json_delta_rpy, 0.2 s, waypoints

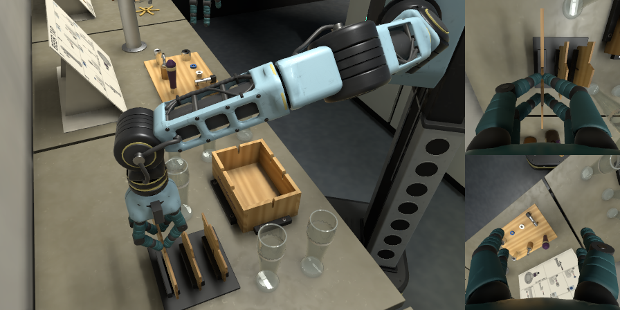R 557 -55 1083, 0 0 -100, 0 100 0, 112, tips 19 -66 131, 19 66 131, -19 66 131, -19 -66 131. L 474 595 937, 0 0 -100, -83 -56 0, 0, tips 19 6 130, 19 -7 131, -19 -7 130, -19 7 130. Camera 265 959 1486, 16 -73 -67, -98 -21 0

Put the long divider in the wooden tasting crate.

{"right": {"position": {"x": 0.3, "y": 0.3, "z": -0.2}, "rotation": {"roll": 0.0, "pitch": 0.0, "yaw": -0.1}, "index": {"index_x": 0.0, "index_y": -0.1, "index_z": 0.0}}, "left": {"position": {"x": -0.3, "y": 0.0, "z": 3.9}, "rotation": {"roll": -0.1, "pitch": 0.3, "yaw": 0.0}, "thumb": {"thumb_x": 0.0, "thumb_y": -18.0, "thumb_z": -10.2}, "index": {"index_x": 0.0, "index_y": 28.2, "index_z": -18.5}, "middle": {"middle_x": 0.0, "middle_y": 28.1, "middle_z": -18.4}, "ring": {"ring_x": 0.0, "ring_y": -27.0, "ring_z": -17.9}}}
